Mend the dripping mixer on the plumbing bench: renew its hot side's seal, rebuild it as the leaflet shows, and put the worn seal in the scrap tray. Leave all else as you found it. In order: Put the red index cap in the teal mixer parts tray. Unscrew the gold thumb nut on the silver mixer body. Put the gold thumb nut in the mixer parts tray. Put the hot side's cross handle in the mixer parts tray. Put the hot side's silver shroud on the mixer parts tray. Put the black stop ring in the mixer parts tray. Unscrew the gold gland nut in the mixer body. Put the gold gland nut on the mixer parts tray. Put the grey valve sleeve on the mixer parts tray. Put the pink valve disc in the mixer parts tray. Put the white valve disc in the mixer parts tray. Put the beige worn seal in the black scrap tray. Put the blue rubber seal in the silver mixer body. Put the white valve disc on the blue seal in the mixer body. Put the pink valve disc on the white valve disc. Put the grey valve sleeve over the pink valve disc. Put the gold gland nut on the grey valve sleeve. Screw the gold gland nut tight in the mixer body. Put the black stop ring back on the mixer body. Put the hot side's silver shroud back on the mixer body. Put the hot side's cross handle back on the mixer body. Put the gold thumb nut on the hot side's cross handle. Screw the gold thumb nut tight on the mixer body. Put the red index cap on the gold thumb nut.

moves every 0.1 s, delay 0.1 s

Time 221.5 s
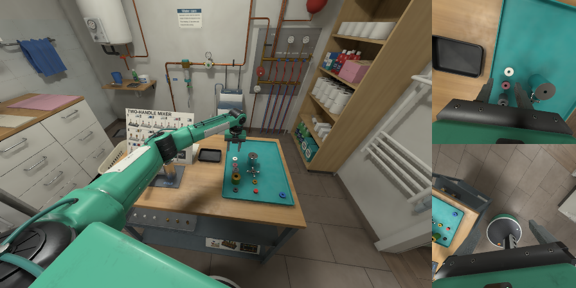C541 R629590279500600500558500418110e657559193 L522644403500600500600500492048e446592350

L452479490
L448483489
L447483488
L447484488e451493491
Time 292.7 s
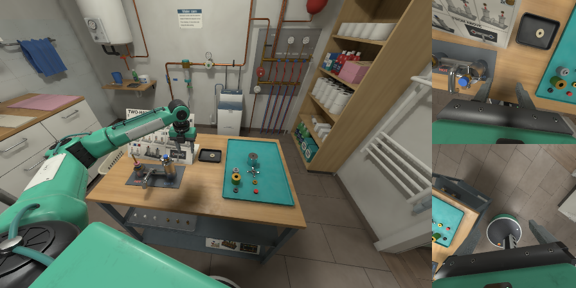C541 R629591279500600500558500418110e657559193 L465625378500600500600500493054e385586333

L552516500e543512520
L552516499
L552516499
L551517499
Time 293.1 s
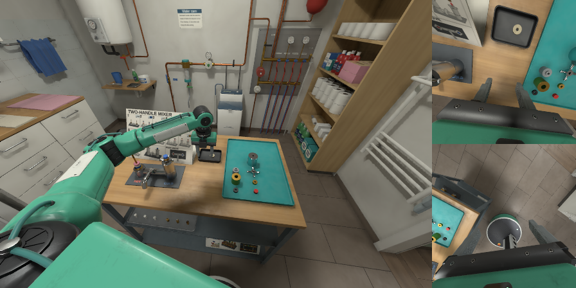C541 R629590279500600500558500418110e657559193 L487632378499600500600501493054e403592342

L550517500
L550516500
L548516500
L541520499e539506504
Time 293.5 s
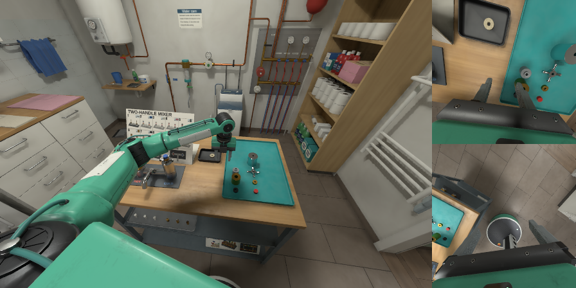C541 R629590279500600500558500418110e657559193 L510639378499600500600501493054e423597346

L532523499
L519524500
L510523500
L503518499
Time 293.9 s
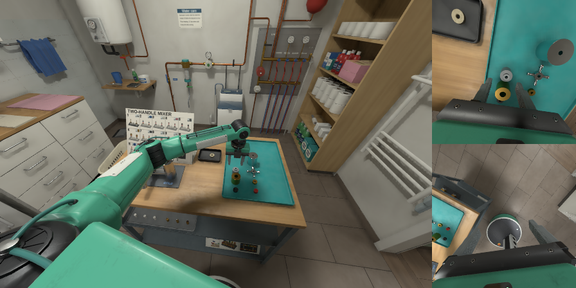C541 R629590279500600500558500418110e657559193 L524648378499600500600501493054e436600347

L500511499
L498506500
L499503500
L499503500
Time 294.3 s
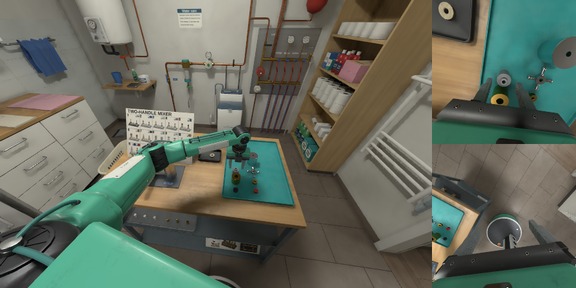C541 R629590279500600500558500418110e657559193 L525654378500600500600500493054e438602346

L499503499
L499503499
L499503499
hold
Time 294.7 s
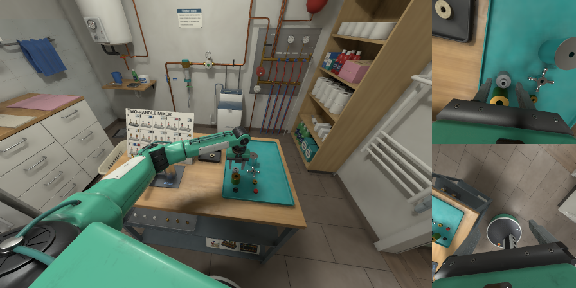C541 R629590279500600500558500418110e657559193 L525656378500600500600500493054e438603346

hold
hold
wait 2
L497499500
hold
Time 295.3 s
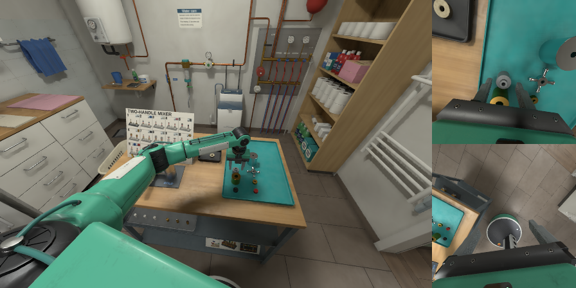C541 R629590279500600500558500418110e657559193 L525656378500600500600500493054e438603346

hold
hold
L499502499
L499505499
L498508499
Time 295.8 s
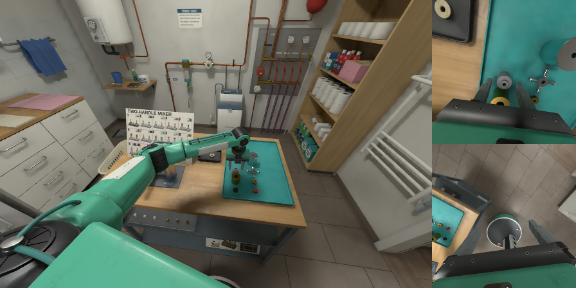C541 R629590279500600500558500418110e657559193 L525657378500600500600500493054e438603345

L498509500
L498508500
L499506500
L499504499
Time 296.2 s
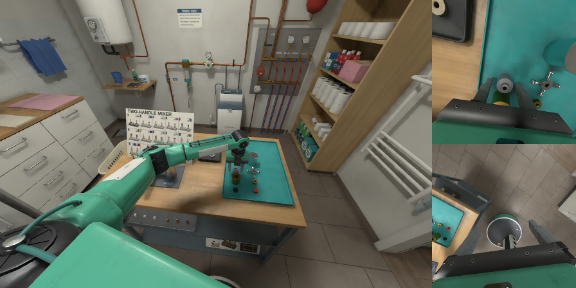C541 R629590279500600500558500418110e657559193 L525661378500600500600500493054e438605345

L499503499
hold
hold
L499499499500500500494
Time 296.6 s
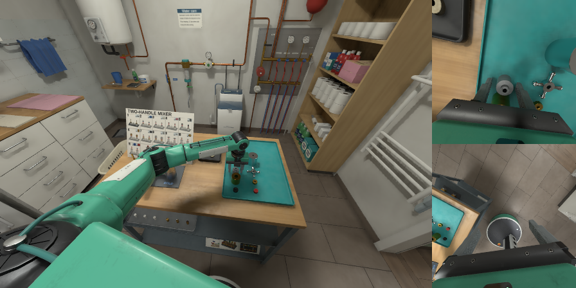C541 R629590279500600500558500418110e657559193 L525662378500600500600500493054e438606344

hold
L499499500500500500494
hold
L499499499500500500494
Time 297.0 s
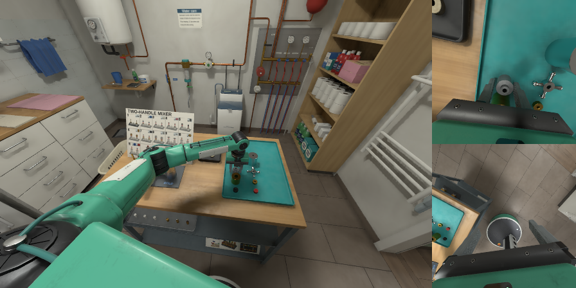C541 R629590279500600500558500418110e657559193 L525662378500600500600500493042e438606344

hold
L499499499500500500494
hold
hold
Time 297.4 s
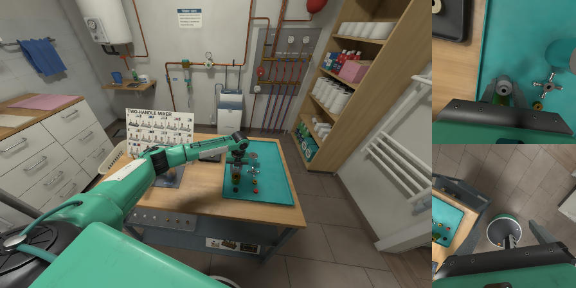C541 R629590279500600500558500418110e657559193 L525662378499600500600501493035e438606344

hold
L499496500
L499493500
L499489500
L498486499
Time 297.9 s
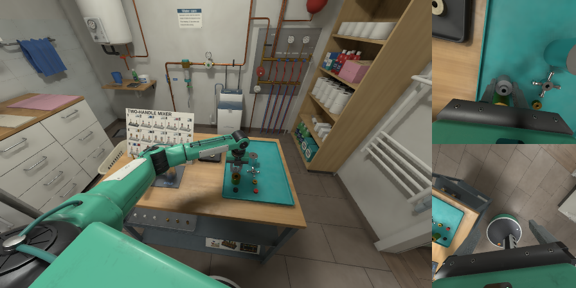C541 R629590279500600500558500418110e657559193 L525661378499600500600501493035e438605345

L498480500
L499473500
L498466499e499484506
L495463499
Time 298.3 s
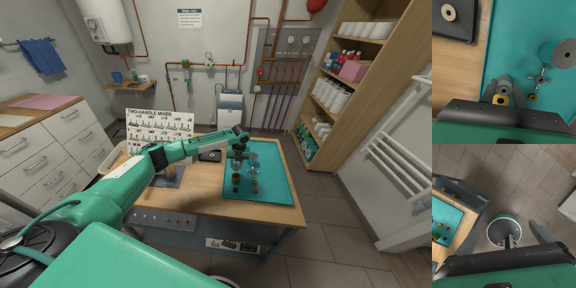C541 R629590279500600500558500418110e657559193 L525651378500600500600500493035e438602346

L487464500
L478469499
L465475499
L456480498
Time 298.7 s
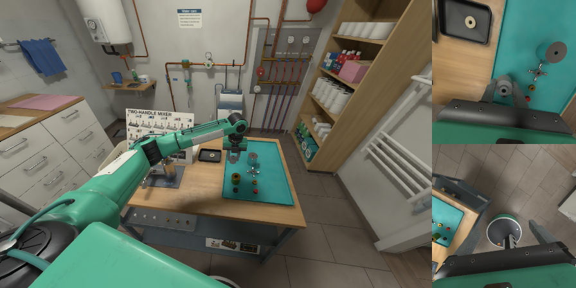C541 R629590279500600500558500418110e657559193 L518637378500600500600500493035e433596348

L450482499e456490495
L448483499
L447483499
L446483499
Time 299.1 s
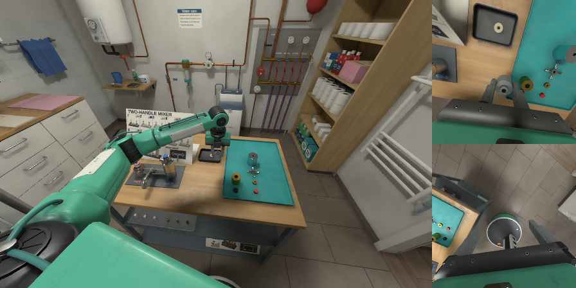C541 R629590279500600500558500418110e657559193 L497630378500600500600500493035e414593346

L446483499500500500500
L446483499
L447483499
L447484499
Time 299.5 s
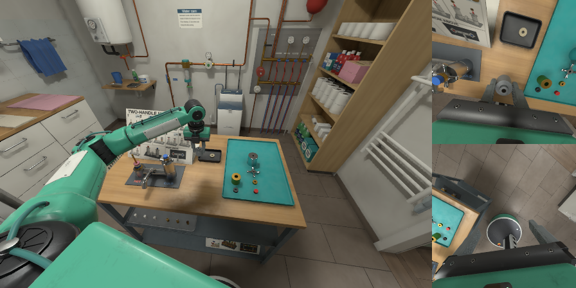C541 R629590279500600500558500418110e657559193 L475623378500600501600500493035e395588339

L447486499
L446488499e462483476
L445490499
L445492499
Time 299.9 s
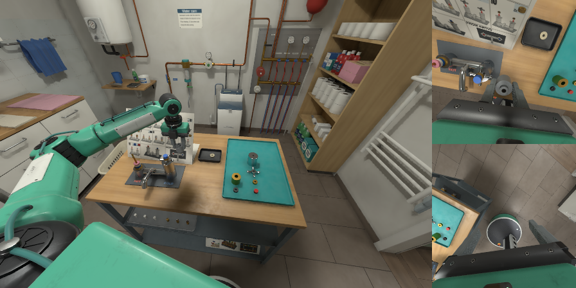C541 R629590279500600500558500418110e657559193 L452617378500600500600500493035e378581329

L447495499
L450498500
L452499500
L453499499
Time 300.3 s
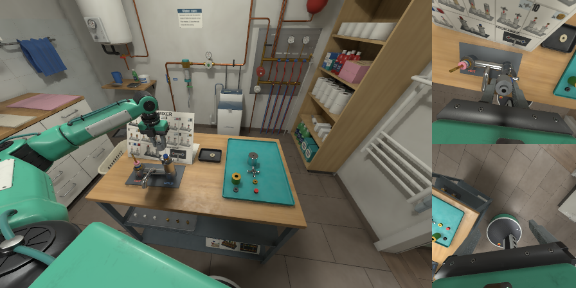C541 R629589279500600500558500418110e657559193 L430615378500600500600500493035e364575316

L454499499
L454499498
L455499498
L457499498
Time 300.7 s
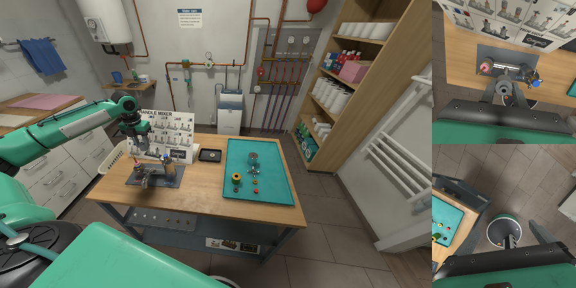C541 R629590279500600500558500418110e658559193 L410615378500600500600500493035e355570305

L463500499
L472502499
L482507499
L490512498
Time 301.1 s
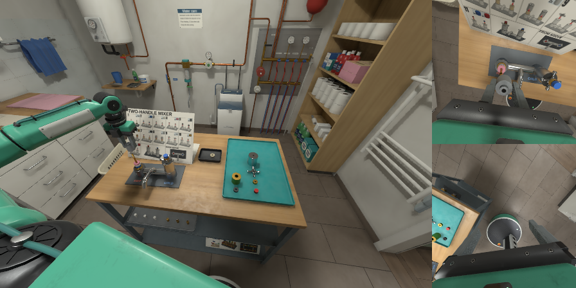C541 R629589279500600500558500418110e658559194 L396616378500600500600500493035e351565297

L496513499
L499512499
L501511499
L501510499
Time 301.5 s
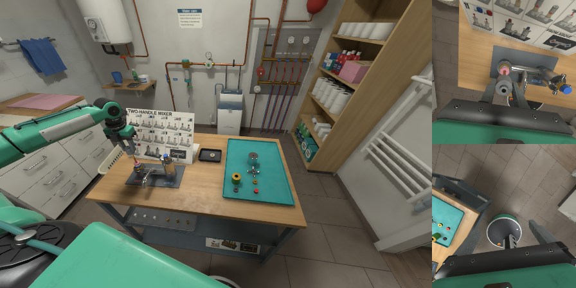C541 R629590279500600500558500418110e658559194 L394622377500600500600500493035e350564295

L501510499
L500510499
L500510498
L500508499
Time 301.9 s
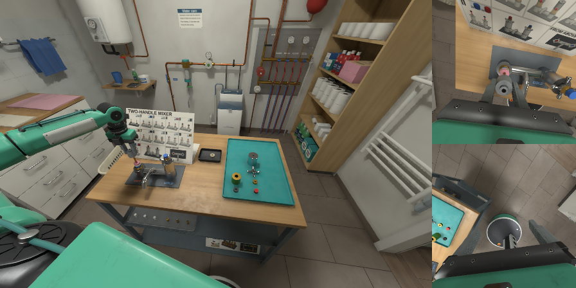C541 R629590279500600500558500418110e658559194 L394627377500600500600500493035e350565295

L500505499
L500502499
hold
L500499499
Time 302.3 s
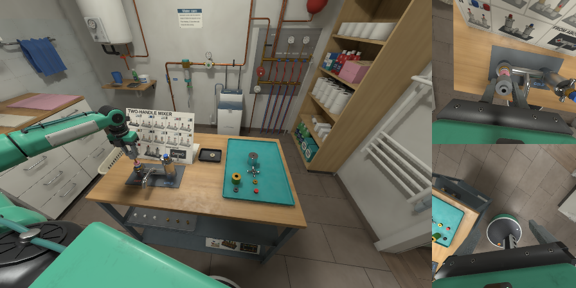C541 R629590279500600500558500418110e658559194 L394629377500600500600500493035e351565296

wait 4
L501499499
L502499499
hold
hold
hold
L499500498
L500502498
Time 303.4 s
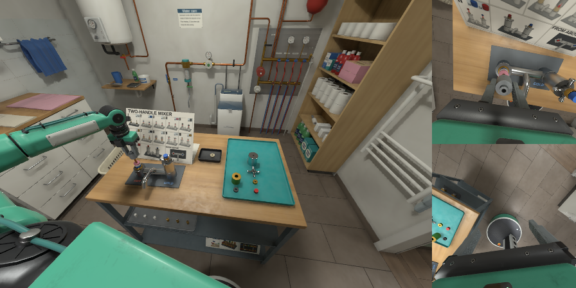C541 R629590279500600500558500418110e658559194 L395629377500600500600500493035e351565296

L500503499
L500503500
L500503499
L500503499
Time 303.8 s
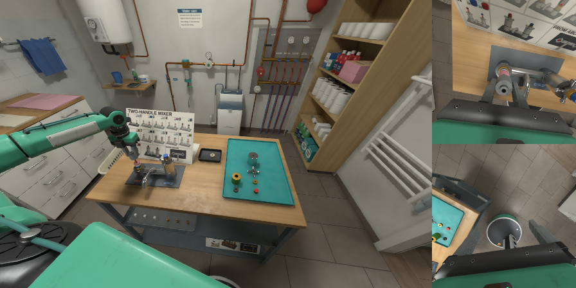C541 R629590279500600500558500418110e658559194 L395631377500600500600500493035e351566296

L500503499
L500504499
L500504499
L500502499
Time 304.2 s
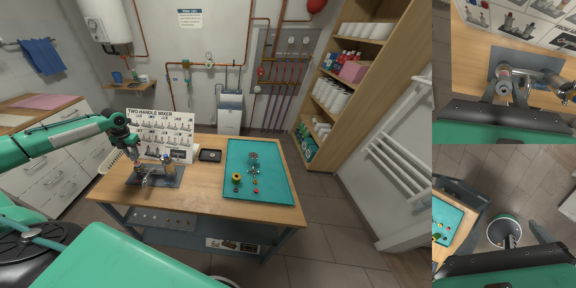C541 R629590279500600500558500418110e658559194 L395632378500600500600500493035e351566296

hold
L500499499
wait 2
L501502499
L500505499
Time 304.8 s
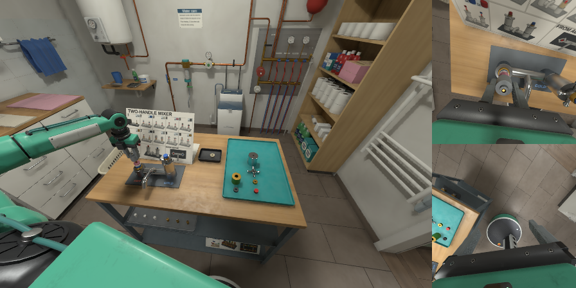C541 R629590279500600500558500418110e658559194 L395633378500600500600500493035e351566296

L500507498
L500508498
L500508499
L500506499
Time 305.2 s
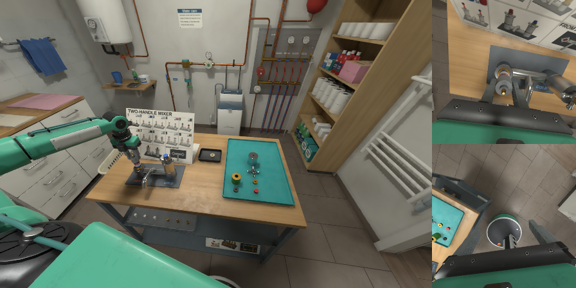C541 R629590279500600500558500418110e658559194 L395636377500600500600500493035e351566296

L500504499
L500503499
L500503499
L500503499
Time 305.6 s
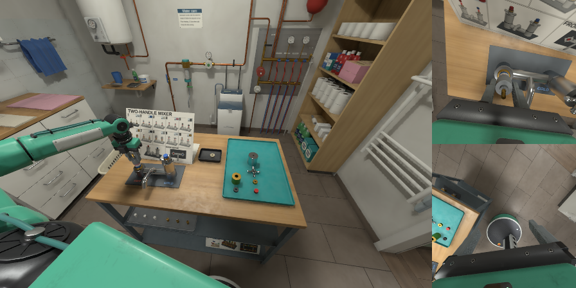C541 R629590279500600500558500418110e658559194 L395639377500600500600500493035e351567297

L500502499
L500502499
hold
hold
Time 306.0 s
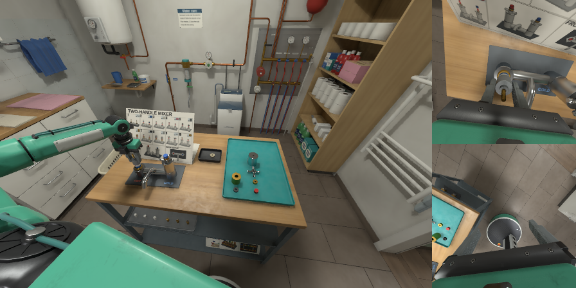C541 R629590279500600500558500418110e658559194 L395640377500600500600500493035e351567297

hold
L500501499
L500503499
L500504499
L500504499
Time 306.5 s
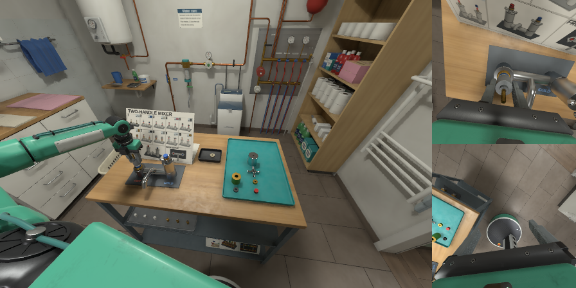C541 R629590279500600500558500418110e658559194 L395641377500600500600500493035e351568297

L500504499
L500504499
L500504499
L500504499
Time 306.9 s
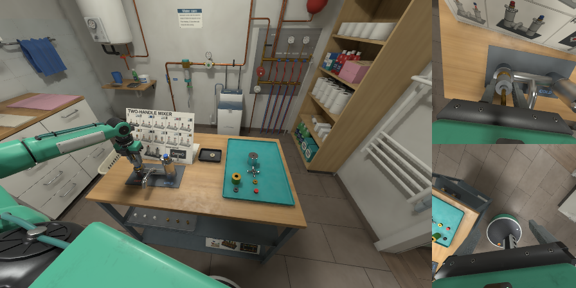C541 R629590279500600500558500418110e658559194 L395644377500600500600500493035e351568297

L500503499
L500502499
L500502499
L500502499
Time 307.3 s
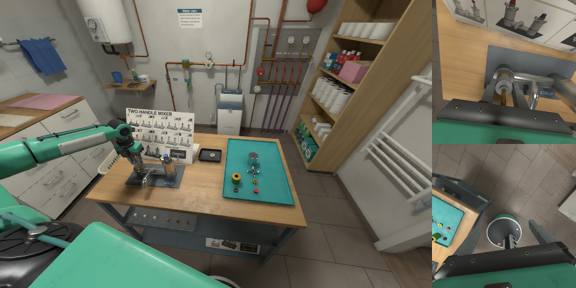C541 R629590279500600500558500418110e658559194 L395645377500600500600500493035e352569298

L500501499
L500502499
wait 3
L500500499
L500499499500500500519
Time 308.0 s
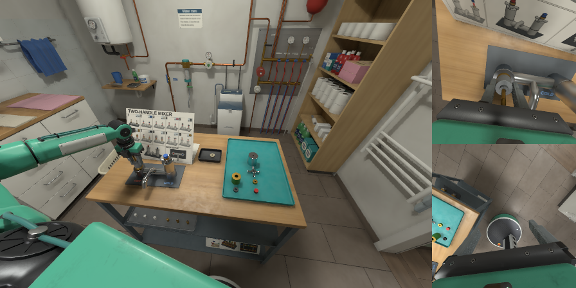C541 R629590279500600500558500418110e657559194 L395646378500600500600500493035e352569298

hold
hold
hold
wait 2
L500495499
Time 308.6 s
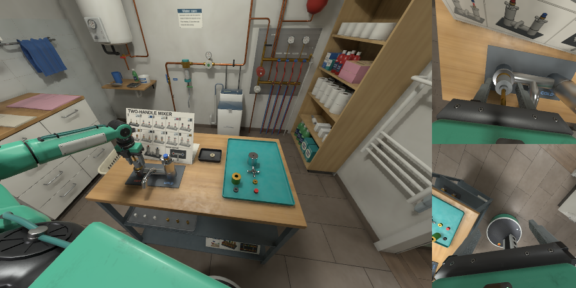C541 R629589279500600500558500418110e658559194 L395646378500600500600500493054e352569298

L500489499
L500481499
L500476499
L500473499
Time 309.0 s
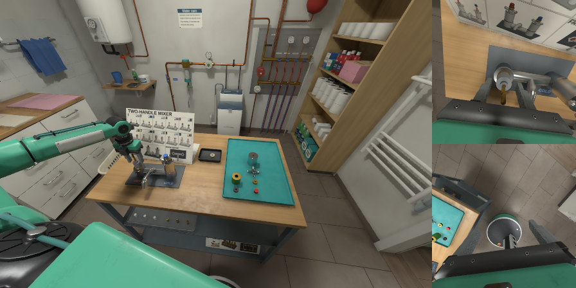C541 R629589279500600500558500418110e658559194 L395640377500600500600500493054e351568297

L500472499
L500472498
L500472498
L502473499
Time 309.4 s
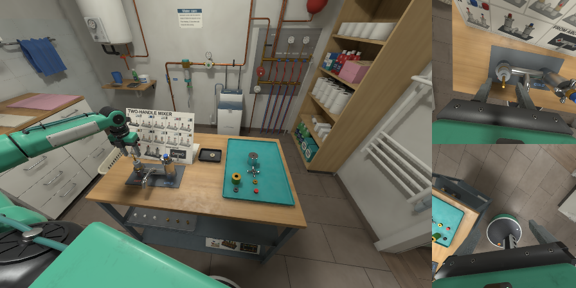C541 R629590279500600500558500418110e658559194 L395629377500600500600500493054e351565296

L506474499
L514483498
L524490497
L535496495e508507515
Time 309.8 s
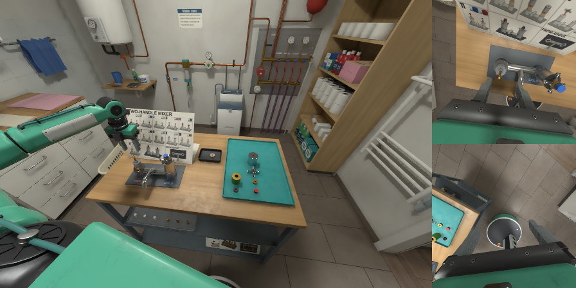C541 R629589279500600500558500418110e658559194 L399620377500600500600500493054e351565297

L544498493500500500512
L550500493
L553500494e518517529
L555499495
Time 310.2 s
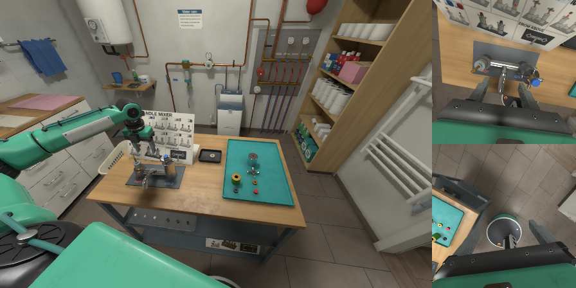C541 R629591279500600500558500418110e658559193 L418621375500600500600500493066e355571304

L555499494
L555501493
L554503493
L554505493
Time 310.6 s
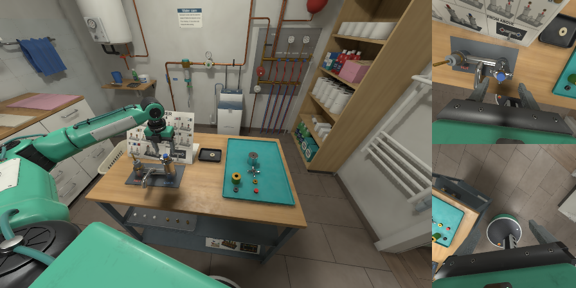C541 R629589279500600500558500418110e657559194 L442620373499600500600501493066e365576317

L554507493
L553509494
L553511494
L552514494
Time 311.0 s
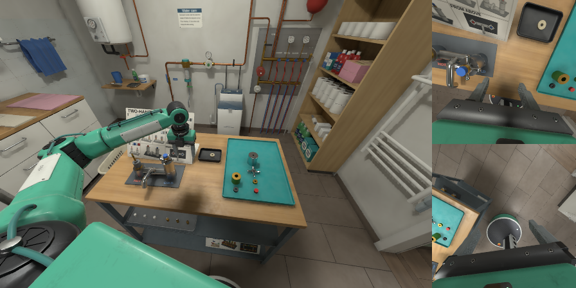C541 R629589279500600500558500418110e657559194 L465623370499600500600501493066e380584330

L551515494
L551516494
L551516494
L551516493e545511514
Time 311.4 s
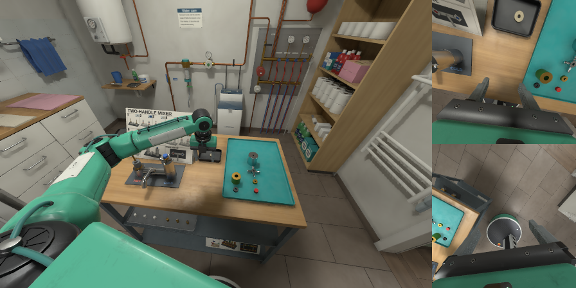C541 R629589279500600500558500418110e657559193 L487630368499600500600501493066e398591340

L551516493
L551516493
L550517493
L544516495
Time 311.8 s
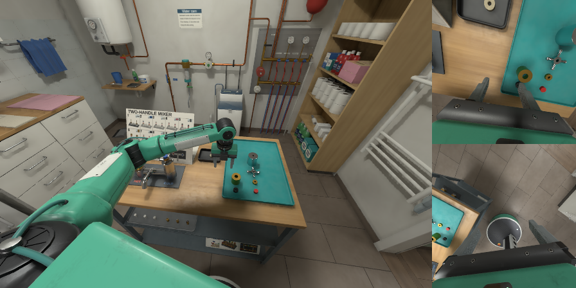C541 R629590279500600500558500418110e657559193 L510639366499600500600501493066e418597345

L536517496
L523520497
L512522498
L504517499
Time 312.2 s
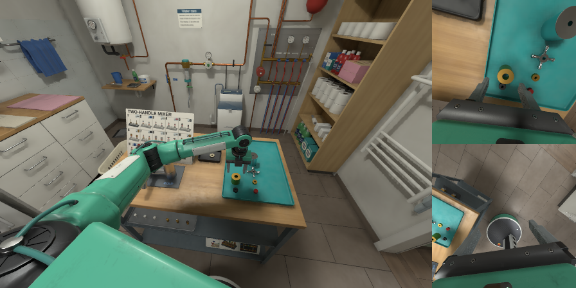C541 R629590279500600500558500418110e657559193 L523647364499600500600501493066e432602346

L501510500
L499505500
L499504499
L498504500
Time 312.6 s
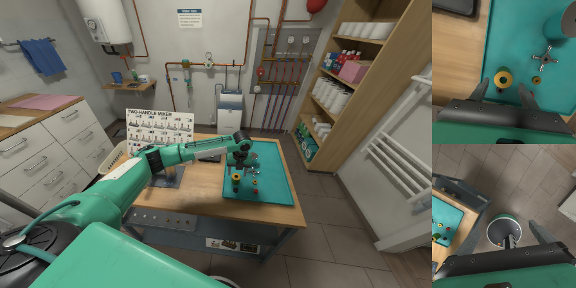C541 R629590279500600500558500418110e657559193 L524652364500600500600501493066e434605345

L498503500
L498503500
L499503499
hold
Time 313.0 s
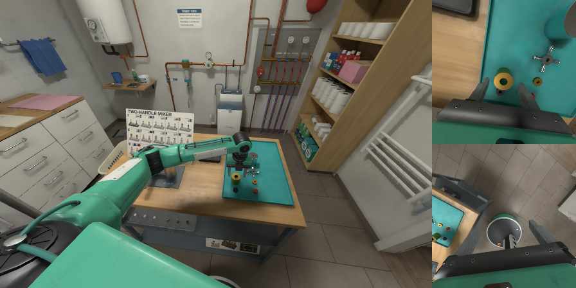C541 R629590279500600500558500418110e657559193 L524653365500600500600500493066e434605344

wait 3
L498499500
Le499496502
L498499500
hold
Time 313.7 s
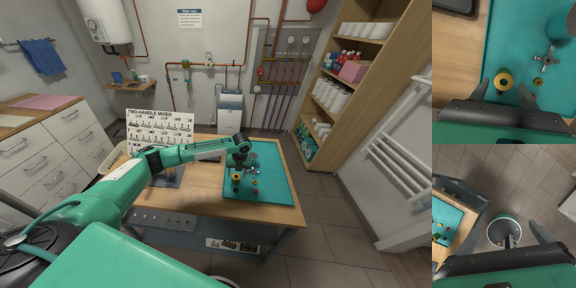C541 R629590279500600500558500418110e657559193 L524654365500600500600500493066e433605345

hold
L499502499
L499505500
L498508500
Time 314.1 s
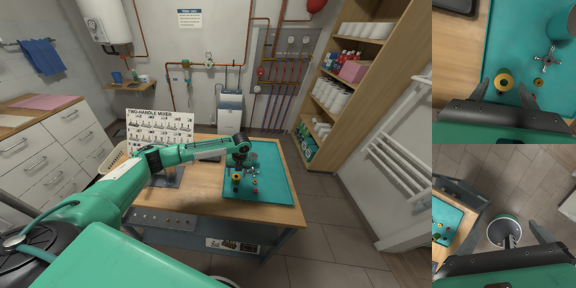C541 R629590279500600500558500418110e657559193 L524654365500600500600500493066e433605345

L498509499
L498510499
L499509500
L499508501
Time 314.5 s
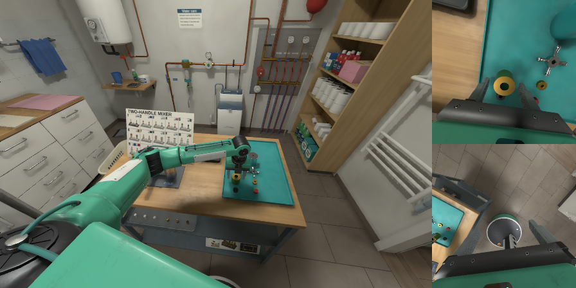C541 R629590279500600500558500418110e657559193 L524659365499600500600501493066e433606344

L499506500
L498504500
L498503500
hold
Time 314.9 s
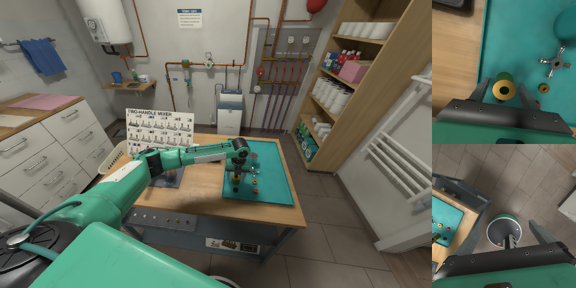C541 R629590279500600500558500418110e657559193 L524661365500600500600500493066e433608343

L499500499
L499499499500500500492
hold
L499499499500500500492
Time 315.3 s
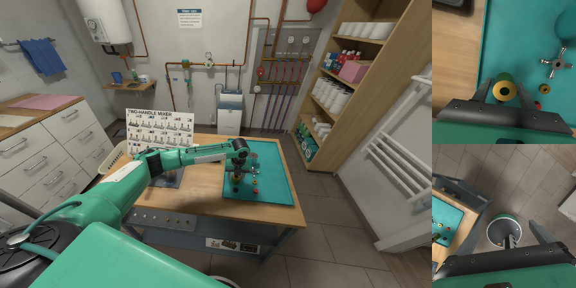C541 R629590279500600500558500418110e657559193 L524662365499600500600501493058e433608343

hold
L499499499500500499492
hold
L499499500500500500492
